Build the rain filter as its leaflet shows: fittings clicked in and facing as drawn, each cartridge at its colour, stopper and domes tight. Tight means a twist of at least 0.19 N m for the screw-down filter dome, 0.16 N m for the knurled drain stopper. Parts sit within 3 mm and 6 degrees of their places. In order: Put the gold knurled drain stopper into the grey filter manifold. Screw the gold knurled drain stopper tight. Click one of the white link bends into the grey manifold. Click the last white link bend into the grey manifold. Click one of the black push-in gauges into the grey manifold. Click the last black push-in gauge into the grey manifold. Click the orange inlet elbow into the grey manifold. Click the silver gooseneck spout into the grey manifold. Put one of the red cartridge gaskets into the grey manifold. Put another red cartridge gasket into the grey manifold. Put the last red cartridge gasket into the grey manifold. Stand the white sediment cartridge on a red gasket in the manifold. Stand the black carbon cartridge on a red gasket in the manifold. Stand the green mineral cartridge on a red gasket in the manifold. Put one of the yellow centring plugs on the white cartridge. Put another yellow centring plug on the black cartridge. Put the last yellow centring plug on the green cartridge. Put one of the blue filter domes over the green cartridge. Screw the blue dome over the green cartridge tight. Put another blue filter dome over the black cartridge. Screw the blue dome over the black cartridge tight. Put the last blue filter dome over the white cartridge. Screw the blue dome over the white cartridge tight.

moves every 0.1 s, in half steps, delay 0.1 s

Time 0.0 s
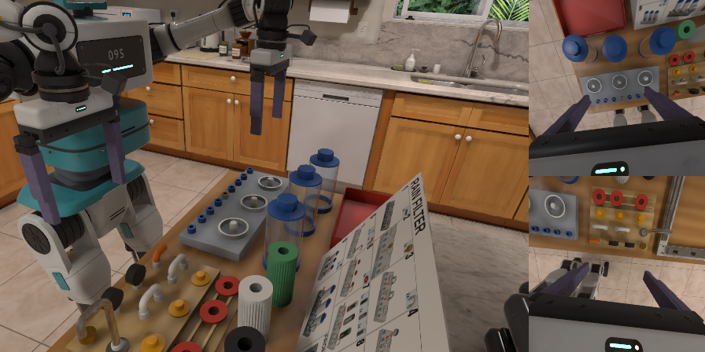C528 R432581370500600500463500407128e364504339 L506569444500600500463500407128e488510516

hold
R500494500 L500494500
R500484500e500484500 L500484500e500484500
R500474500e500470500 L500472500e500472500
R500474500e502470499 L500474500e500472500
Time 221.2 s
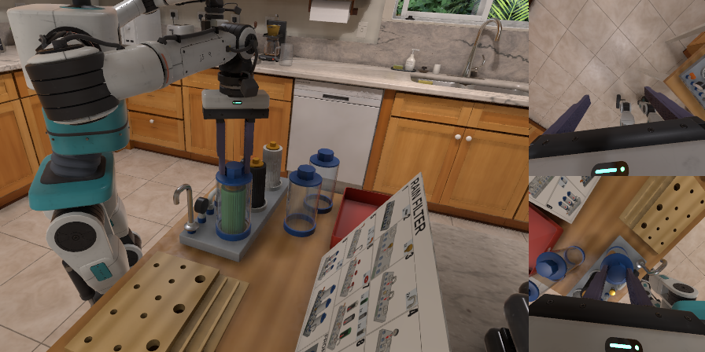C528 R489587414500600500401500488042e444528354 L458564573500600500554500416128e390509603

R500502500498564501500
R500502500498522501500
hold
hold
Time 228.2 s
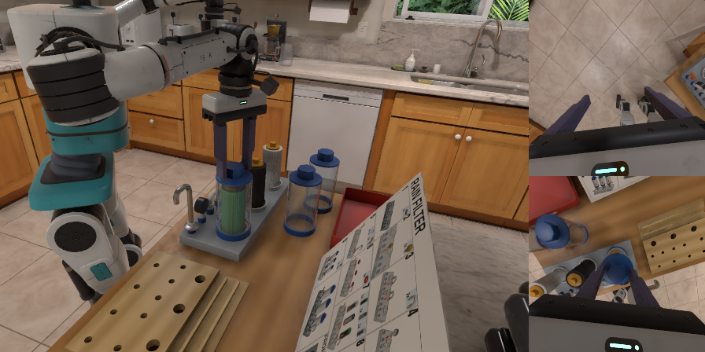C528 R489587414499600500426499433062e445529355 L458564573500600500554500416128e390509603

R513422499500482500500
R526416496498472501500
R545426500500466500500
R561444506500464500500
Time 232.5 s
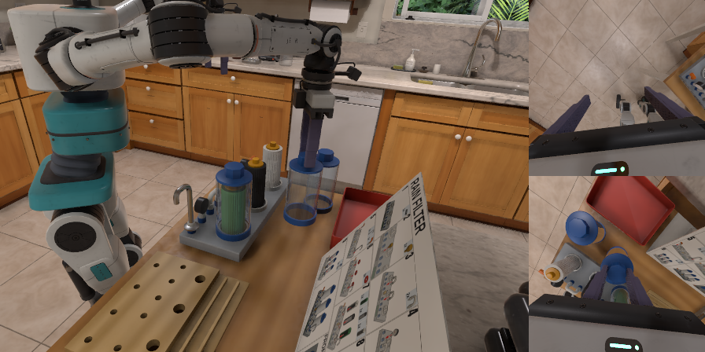C528 R530584430500600500517501401042e471515384 L458564574500600500554500416128e390509603

R470420484500464500500
R465424488500464500500
R461424492500464500500
R458428497500464500500
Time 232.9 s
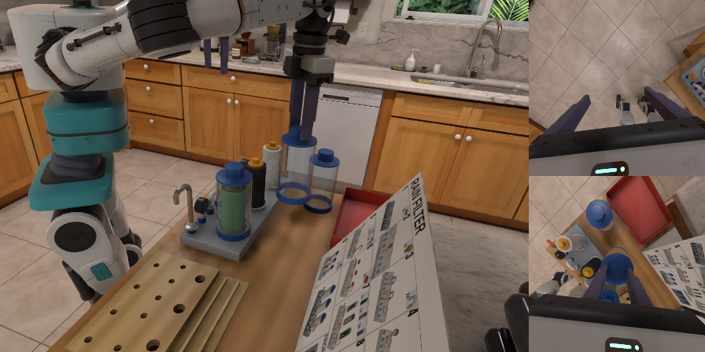C528 R524566427500600501543501410042e467511379 L458564573500600500554500416128e390509603

R456430504500464500500e482474492
R455434512498464501500
R456438520498462501500
R459444525500464500500
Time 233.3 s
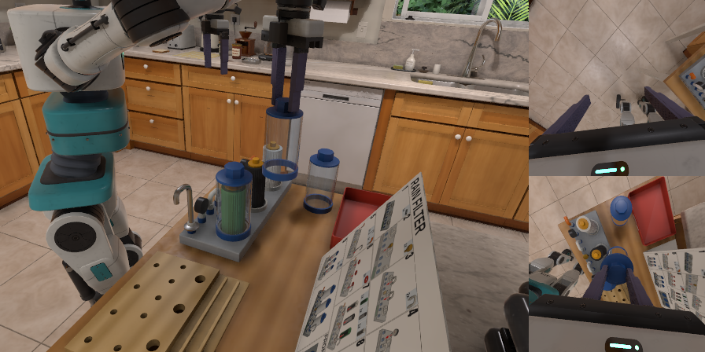C528 R514552428500600500567500425042e463506377 L458564573500600500554500416128e390509603

R461452531500464500500
R462462536500464500500
R467474539500464500500
R473488539501464502500
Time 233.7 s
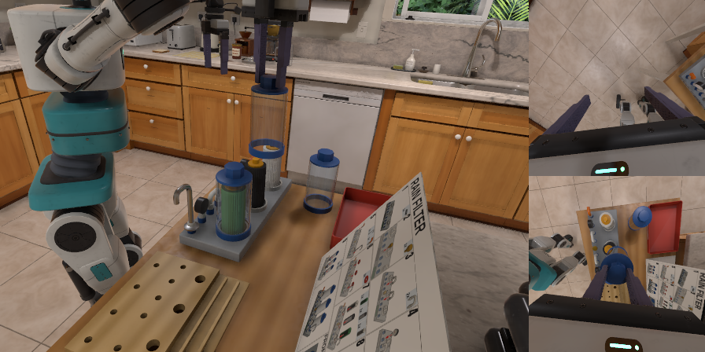C528 R505542435500600500585500447042e463503379 L458564574500600500554500416128e390509603

R478506535501464502500e505492512
R484528530500464500500
R490548522500466500500
R496568511500478500500
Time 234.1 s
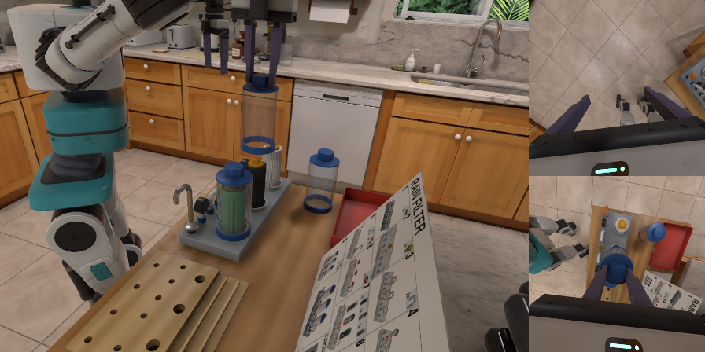C528 R501545442500600500596500472042e464501381 L458564573500600500554500416128e390509603

R500580503500490500500
R499584498
R497584500501498502500e500530482
R500584500e501526486
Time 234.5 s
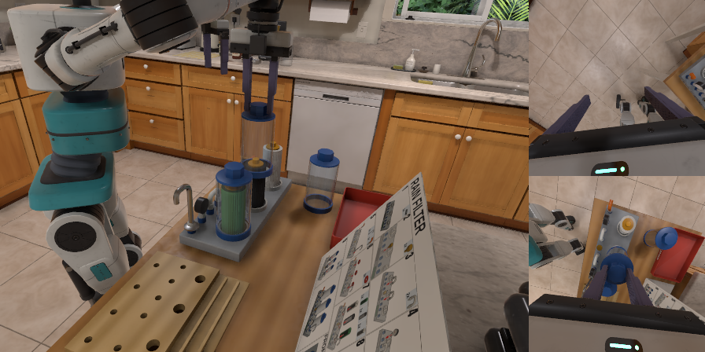C528 R501563443500600500598500480042e465509379 L458564573500600500554500416128e390509603

R500582500e502526490
R500570500e503526492
R500554500e503520495
R500528500e500506497
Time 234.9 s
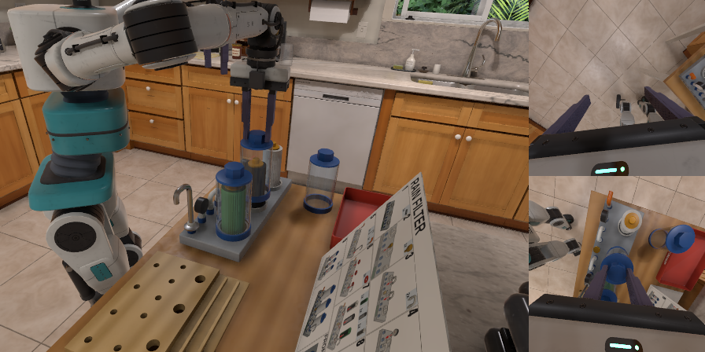C528 R501580443499600500598501480042e466514377 L458564574500600500554500416128e390509603

hold
R498498501
hold
R500500500
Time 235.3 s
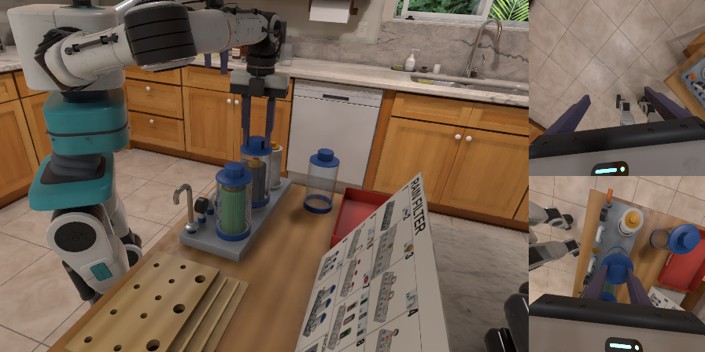C528 R501583443499600500598501480042e466515376 L458564574500600500554500416128e390509603

R500506500
R500512500
R500514500
R500512500
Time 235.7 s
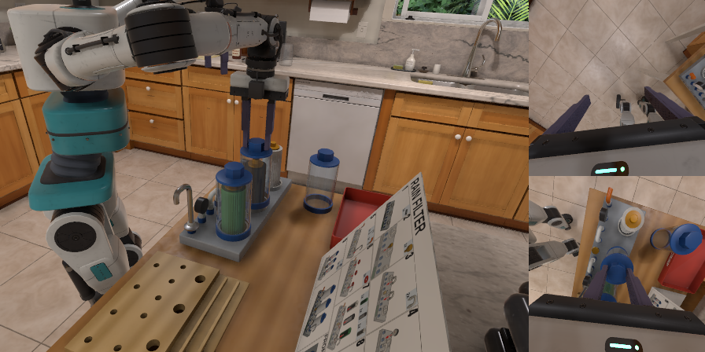C528 R501584443499600500598501480042e466516376 L458564573500600500554500416128e390509603

R500510500
hold
hold
hold
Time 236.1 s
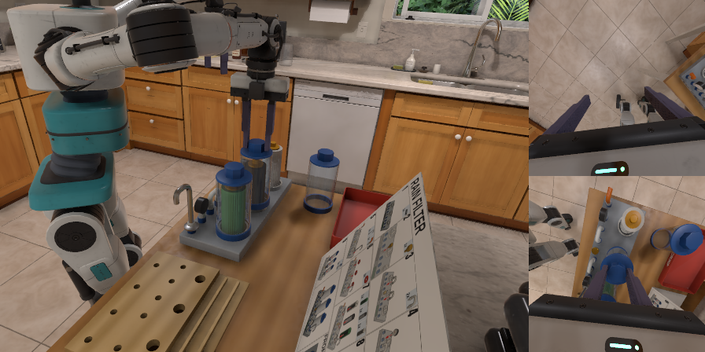C528 R501585443499600500598501480042e467516377 L458564574501600500554500416128e390509603

R499510498500472500500
R499510498500448500500
R500504500502460499500
hold
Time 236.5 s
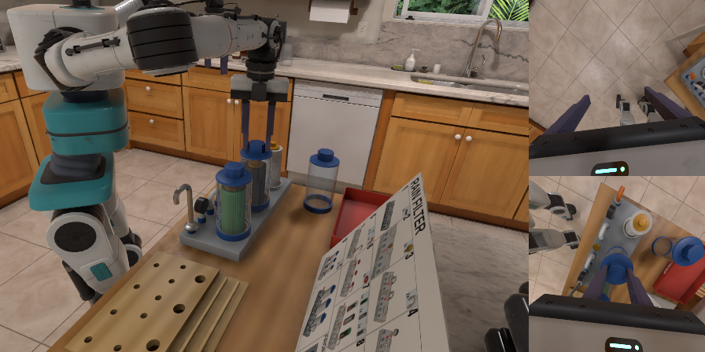C528 R501585443500600500600500500043e467517376 L458564573500600500554500416128e390509603

hold
hold
R500504500500534500500
R500504500500576500500e498492501
